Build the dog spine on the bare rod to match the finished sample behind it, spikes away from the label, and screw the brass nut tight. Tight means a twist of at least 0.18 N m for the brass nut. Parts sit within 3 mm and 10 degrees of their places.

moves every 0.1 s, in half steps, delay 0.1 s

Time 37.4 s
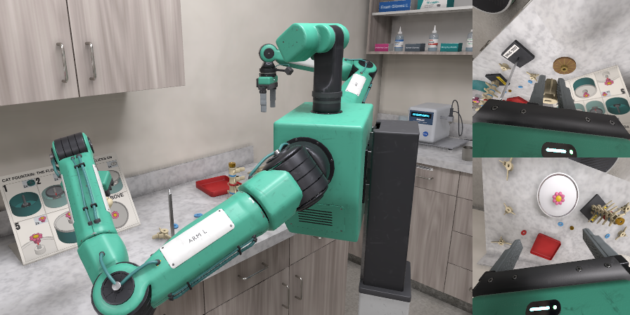C515 R534565653500600500462500407110e625532648 L411604503508589545401500517022e447603412

L550506573500580500500e460460560
L551504569503582500500e460452563
L553504563503586500500e462444567
L551502556502586501500e462434569
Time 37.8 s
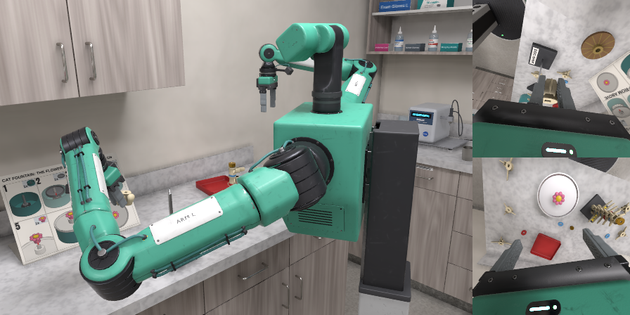C515 R534565653500600500462500407110e625532648 L421606518532589533428500569022e439594425

L548502546500586500500e467428570
L541502536500584500500e472424569
L532498527502580501500e479418564
L524498518502576501500e484416561
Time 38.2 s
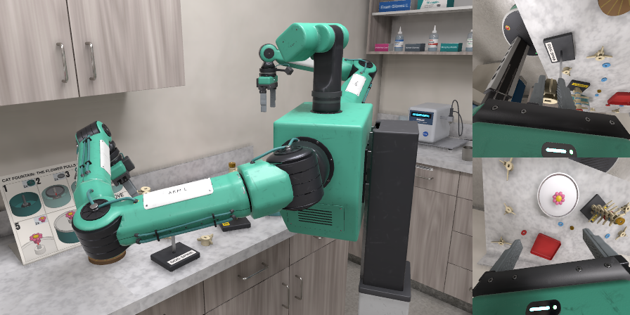C515 R534565653500600500462500407110e625532649 L431607528545589508482500598022e433578438

L518496509502572501500e488414556
L509494502500566500500e497414548
L501490496500560500500e502414544
L493488492502554501500e505416539
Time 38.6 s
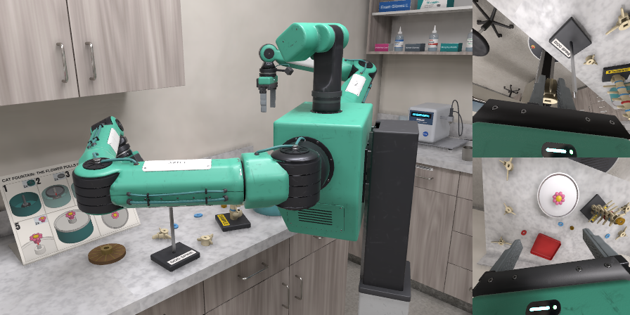C515 R534565653500600500462500407110e625532648 L433606530543589485532500595022e432559448

L490486490502546501500e509422534
L488484486500538500500e512428527
L486484485500532500500e513438522
L485482486502526501500e513448520
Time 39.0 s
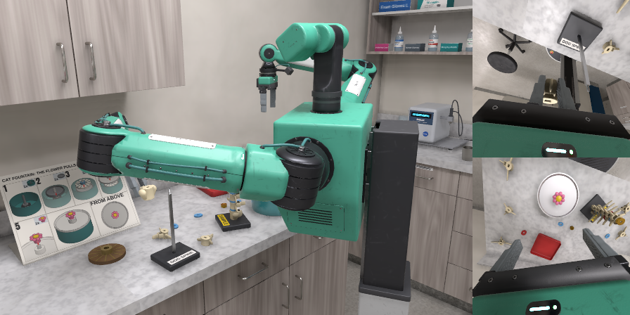C515 R534565653500600500462500407110e625532649 L431604528537589472561500580022e434544454

L488484489500520500500e511460516
L493488490500512500500e509472512
L496492492500508500500
L499496494
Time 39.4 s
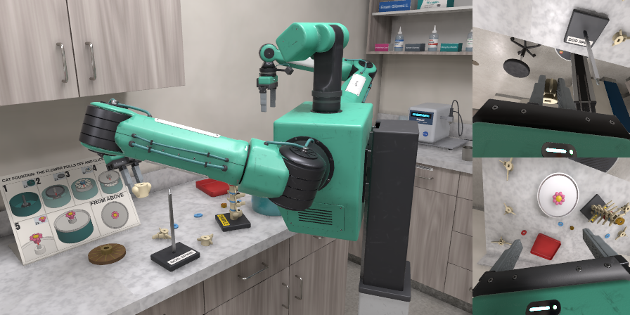C515 R534565653500600500462500407110e625532649 L428601526533589468570500571022e436537455

L500496497
hold
hold
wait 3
L502498494
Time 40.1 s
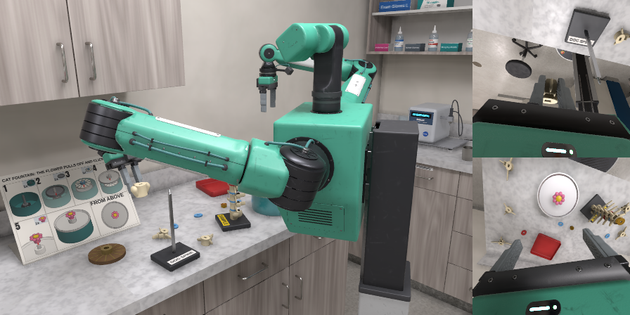C515 R534565653500600500462500407110e625532649 L428601526532589468571499570022e436538455

hold
hold
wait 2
R502500501500502500500
R500504507500504503500
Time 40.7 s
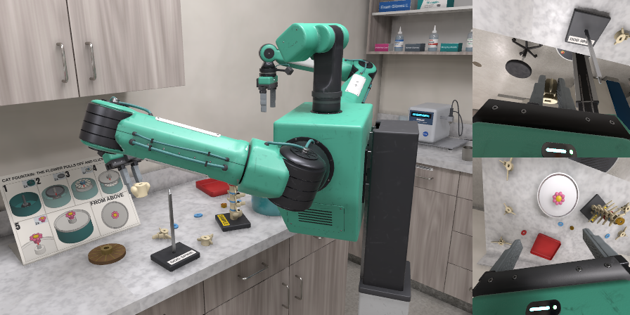C515 R534565653500600500462500407110e625532649 L428601526532589468571499570022e436537455

R497510518498510506500
R494518528498514509500e502514504
R493526540498518509500
R491532548499522512500
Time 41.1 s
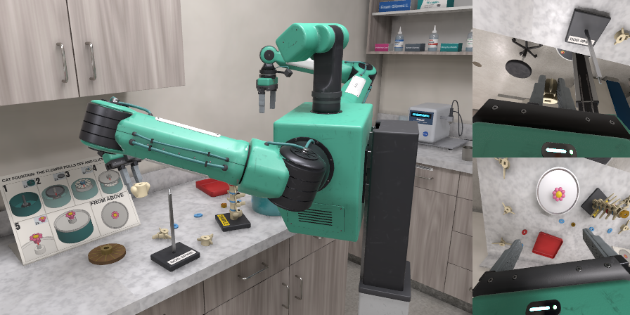C515 R533568658496600499455497411110e626535649 L428601526533589468571499570022e436538455

R488540556498526513500e500536513
R486550565498528513500e498544516
R484560574498530513500e494548518
R482568577500532513500e492550517
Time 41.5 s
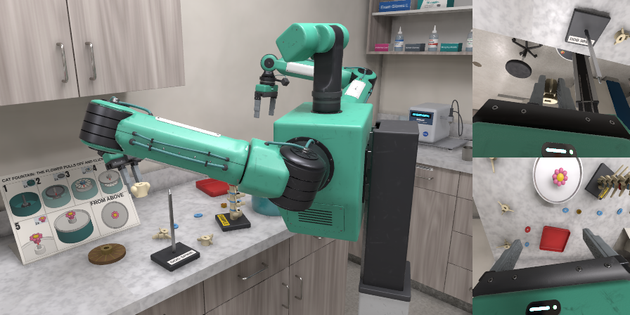C515 R530578672486599498439490421110e626544652 L428601526532589468571499570022e436537455

R481576578500532513500e488554519 Le501496506
R480584580502532511500e484558521
R478592582503532510500e479556522
R478600579504532508500e472556521
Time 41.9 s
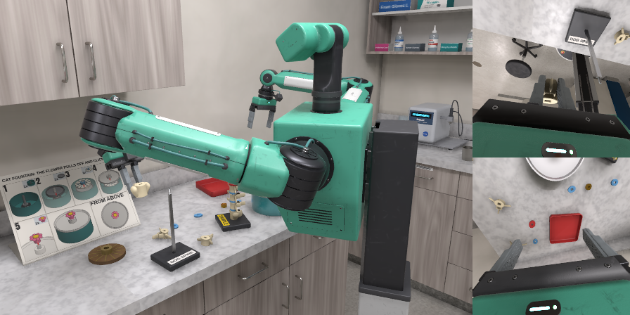C515 R525595689478598502424484437110e624554655 L428601526532589468571500570022e436536455

R473602575507530508500
R473602572509528504500e463550522
R472600569512526504500
R472594564516522502500
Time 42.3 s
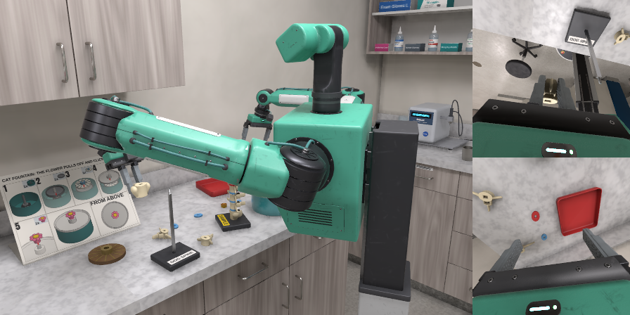C515 R520617706475596511413482454110e617564659 L428601526532589468571499570022e437537455

R473590559517518500500e451538518
R471580558517516500500e447528517 Le500498507
R473570555520512500500
R470562560524510501500e442516517 Le501504506
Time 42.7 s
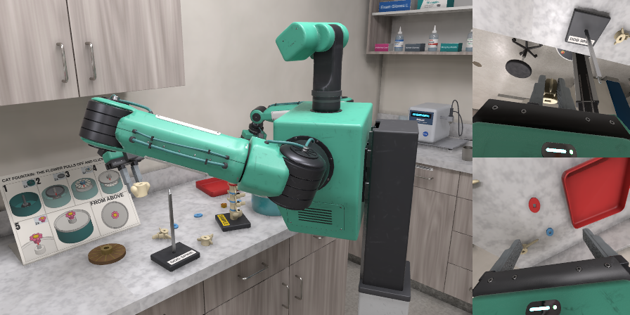C515 R514634718477594523408486464110e608570662 L428601526532589468571500570022e436536455

R469552554524508498500
R475534549524506498500e448504513
R480526543521502498500
R483514540520500500500e457496510
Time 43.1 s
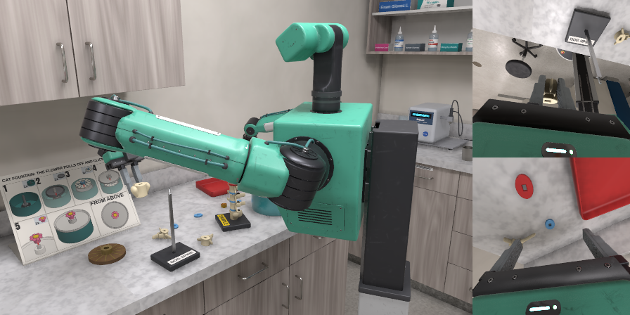C515 R508646730479590539406493467110e598571665 L428601526533589468571499570022e436536455

R486510535518498499500
R486500532516498499500e465494506
R489500524514500498500
R490494520513500500500e471494505
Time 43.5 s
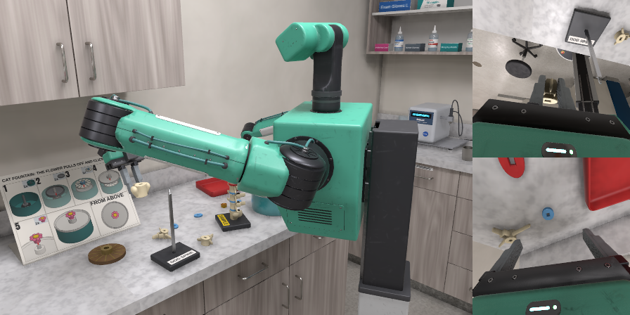C515 R505648738480585549406498465110e592570666 L428601526532589468571500570022e437536455

R496496512508498499500
R498494506
hold
hold
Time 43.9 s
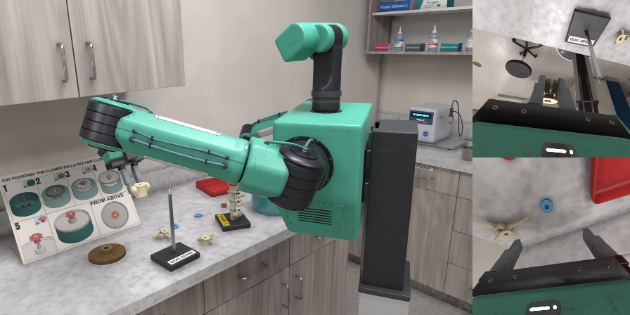C515 R503648741480582553407500464110e591569666 L428601526532589468571499570022e437536455

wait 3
R502494494
hold
R502494494
hold
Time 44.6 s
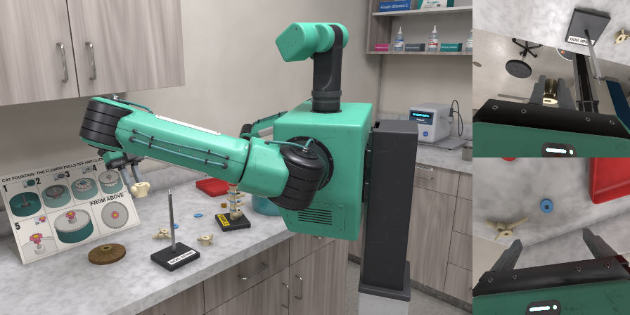C515 R504647740480582553407500464110e591569666 L428601526532589468571499570022e437536455

hold
R501496498 L508500506
L514500515
L522498524
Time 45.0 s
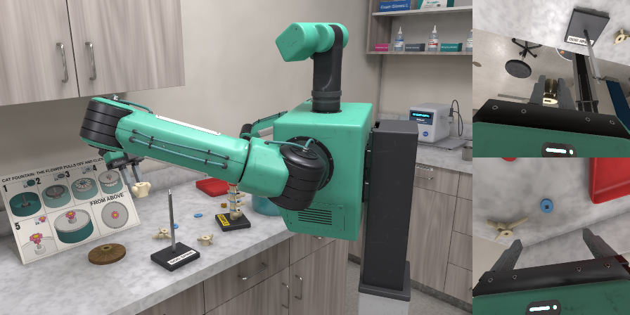C515 R504647740480582553407500464110e591569666 L429601528533589468571500570022e437537456

L524496528
L527496533
L529496535e504500538
L530498533
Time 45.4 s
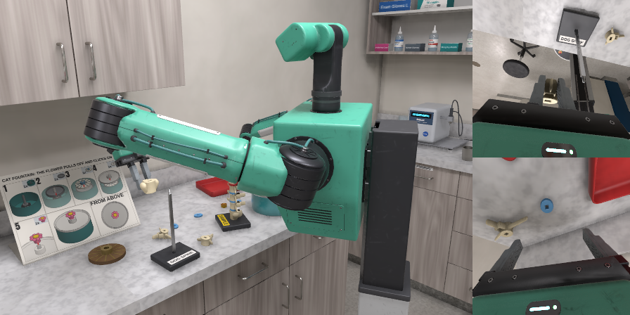C515 R504647740480582553407500464110e591569666 L435601535532589468571500570022e437537462

L529498532
L528500529
L528500529e508500536
L527504528
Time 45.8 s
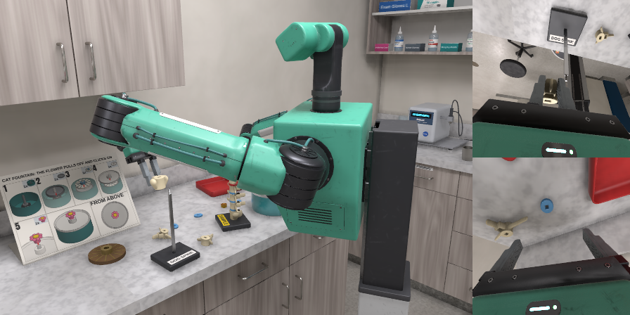C515 R504647740480582553407500464110e591569666 L440601542533589468571500570022e438537469

L526506525
L521506518
L516504509
hold
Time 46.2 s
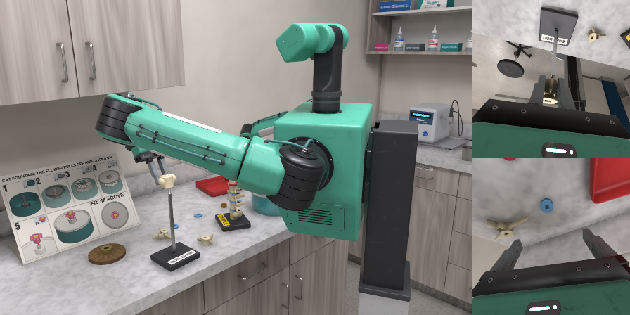C515 R504647741480582553407500464110e591570666 L445602547532589468571500570022e439537473

L504500498
hold
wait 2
L501500496
L501504496
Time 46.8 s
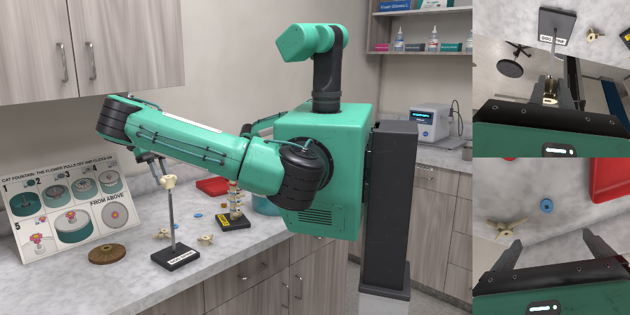C515 R504647741480582553407500464110e591570666 L445603547532589468571500570022e439538473

L501508496
L501510496
L501510496
L501508496
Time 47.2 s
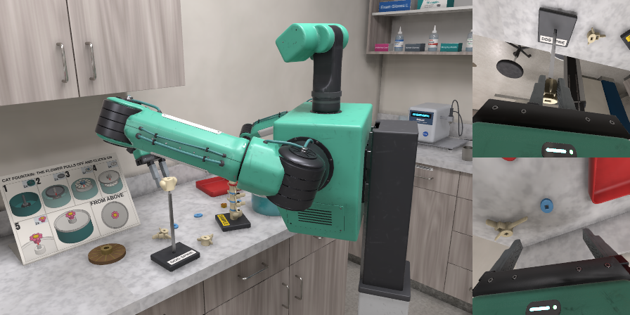C515 R504647740480582553407500464110e591570666 L445605547533589468571499570022e438539473

L501508496e500502507
L501510496
L502510497
L501512498
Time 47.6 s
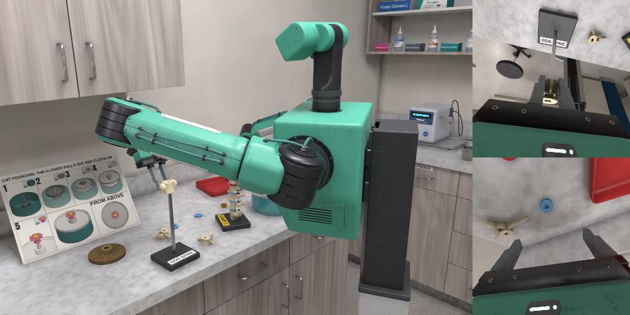C515 R504647740480582553407500464110e591569666 L445607547532589468571499570022e438540473

L501510498
L501510498
L502510497
L501510496
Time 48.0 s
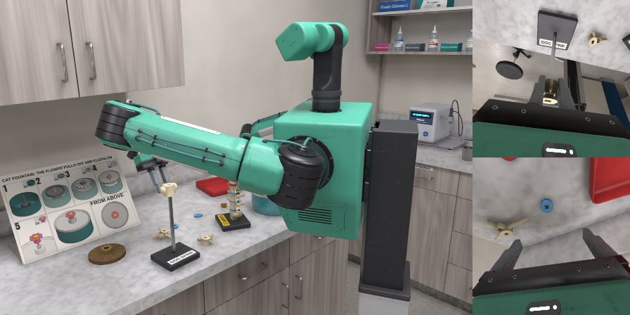C515 R504647740480582553407500464110e591569666 L445610547533589468571500570022e438541474

L501510496
L500510497
L500510497
L500510497
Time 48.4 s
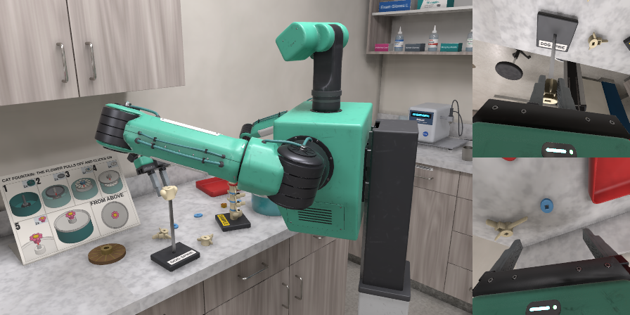C515 R504647740480582553407500464110e591569666 L445612547533589468571499570022e437543474

L500510497e503504510
L500510497
L500510497
L500496497
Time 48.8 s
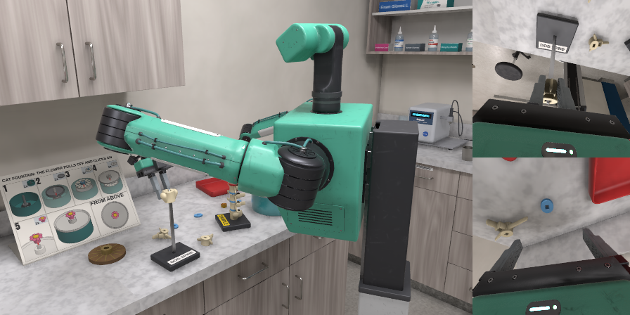C515 R504647741480582553407500464110e591570666 L445615547533589468571500570022e437544474

hold
hold
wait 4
L501502496
L501506496
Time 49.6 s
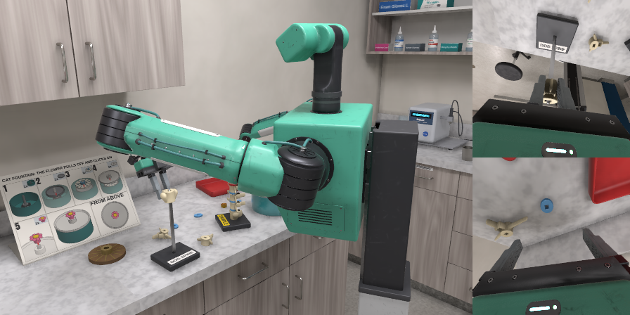C515 R504647740480582553407500464110e591570666 L445614547533589468571499571022e437543474

L501510496
L500510497
L500510497
L500510497
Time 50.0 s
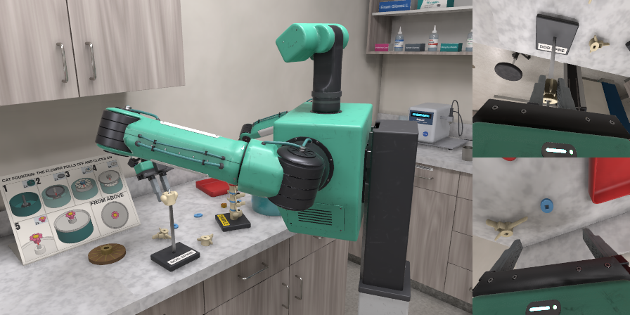C515 R504647740480582553407500464110e591570666 L445617547533589468571499571022e437545474

L500510497
L500510497
L501512498
L501512498
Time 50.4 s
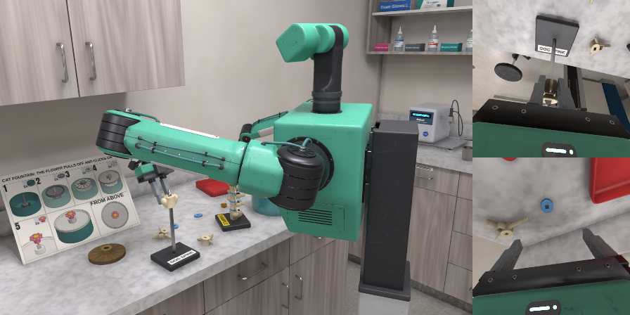C515 R504647740480582553407500464110e591570666 L445619547533589468571500570022e437547474

L500510497
L500508497
L500510497
L500510497
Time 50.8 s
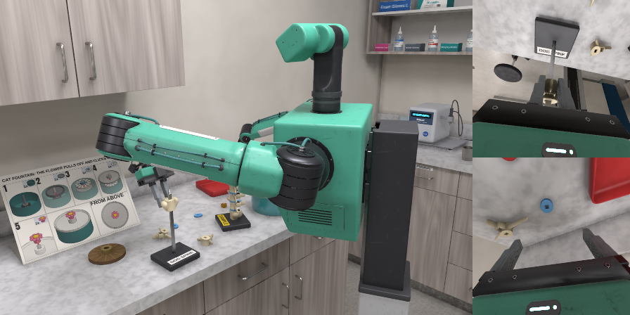C515 R504647740480582553407500464110e591570666 L445622547533589468571499570022e436548475

L500510497
L500510497
L500510497
L500510497
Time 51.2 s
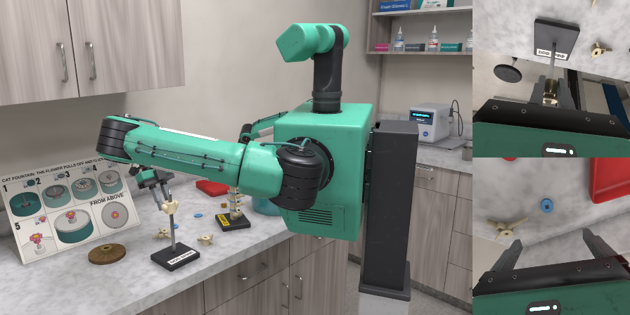C515 R504647740480582553407500464110e591570666 L445624547533589468571500570022e436550475

L501512498
L501512498
L500510497
L500508497
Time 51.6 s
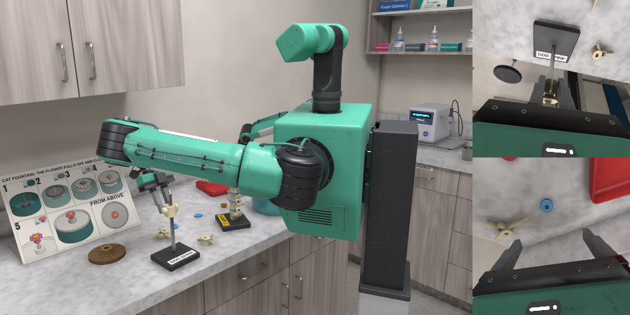C515 R504647740480582553407500464110e591570666 L445627547533589468571499570022e436552475

L498510499
L498510499
hold
hold
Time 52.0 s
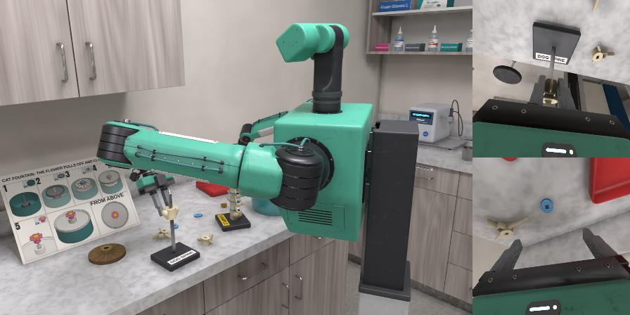C515 R504647740480582553407500464110e591570666 L445629547533589468571499570022e436553476

hold
L500500497
L500504497
L501508498
L501512498
L500512497
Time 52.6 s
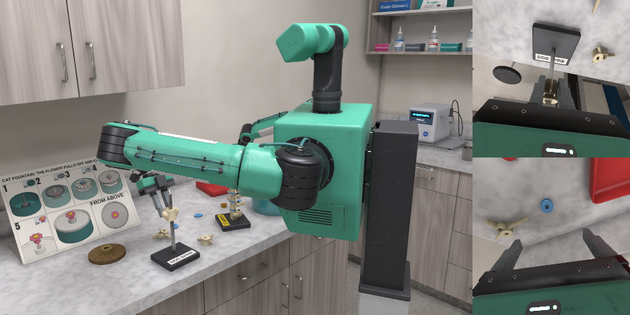C515 R504647740480582553407500464110e591570666 L445630547533589468571499570022e436554476

L501510496
L502508497
L502510497
L501510498
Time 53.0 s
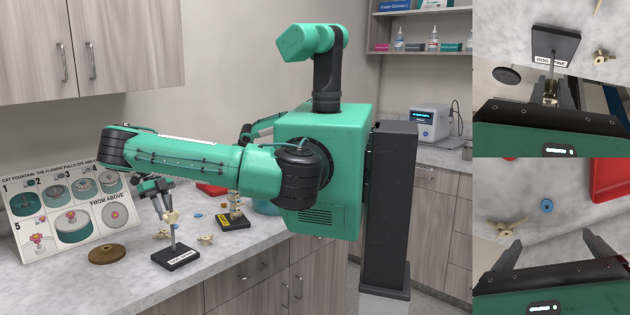C515 R504647741480582553407500464110e591570666 L445633547533589468571499570022e436555476

L500510497
L500510497
L501510498e503502510
L501510498
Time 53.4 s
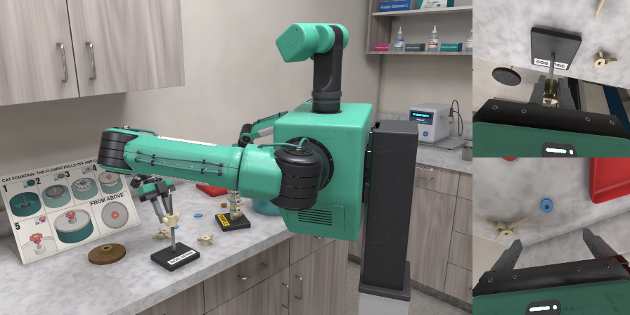C515 R504647740480582553407500464110e591570666 L445635547533589468571499570022e436557476

L501508498
L501510496
L501510496
L501510496
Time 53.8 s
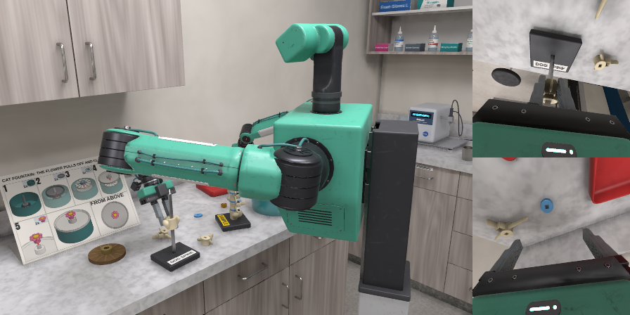C515 R504647741480582553407500464110e591570666 L445638547532589468571500570022e436558477

L502508497
L502508497
L502510497
L501512498
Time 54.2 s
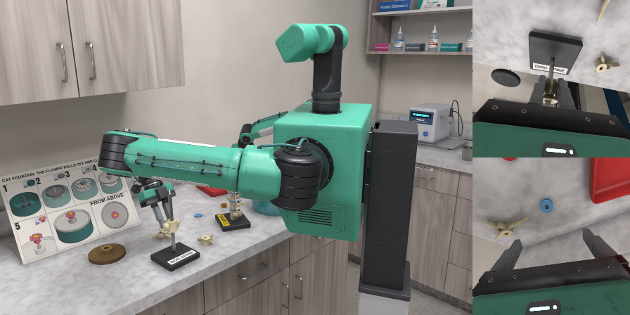C515 R504647740480582553407500464110e591570666 L445640547532589468571500570022e436559477

L502510497
L502510497
L502510497
L502510497
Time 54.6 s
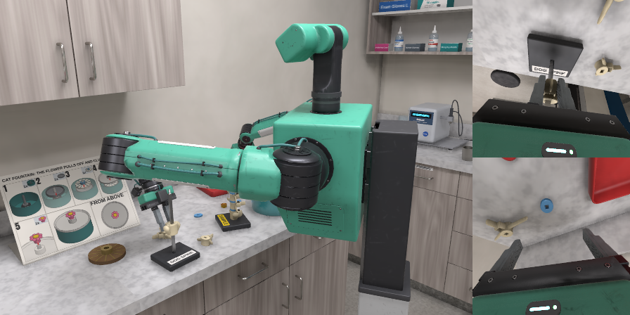C515 R504647741480582553407500464110e591570666 L445643547533589468571499570022e435561477

L502508497
L502510497
L502510497
L502510497
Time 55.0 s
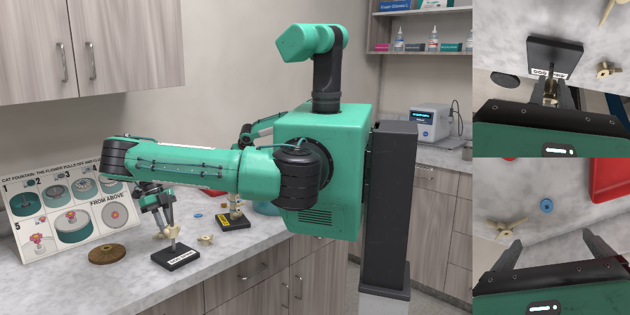C515 R504647740480582553407500464110e591570666 L445645547532589468571500570022e435562478

L502510497e503504510
L502510497
L502510497
L502510497
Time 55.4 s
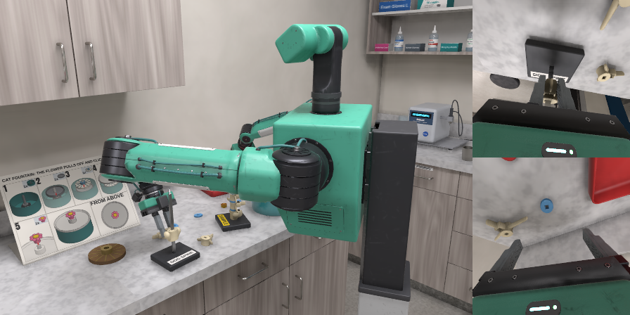C515 R504647741480582553407500464110e591570666 L445648547532589468571500570022e436563478

L502510497
L502510497
L502508497
L502508497
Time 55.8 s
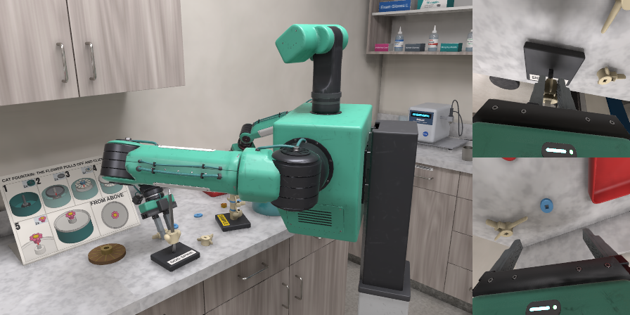C515 R504647740480582553407500464110e591570666 L445650547532589468571500570022e436565479

L502510497
L502512497
L502510497
L504510495
